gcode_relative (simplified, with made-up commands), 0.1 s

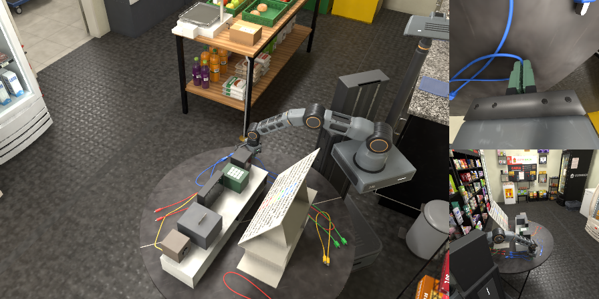R -292 -483 21, 0 0 -100, -97 -24 0, 3. Base. Camera 1018 -1087 1535, -66 22 -72, 31 95 1

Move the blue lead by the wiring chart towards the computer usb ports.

G91 G1 X0.0 Y0.0 Z0.0 A0.0 B0.0 C0.0 S21.8
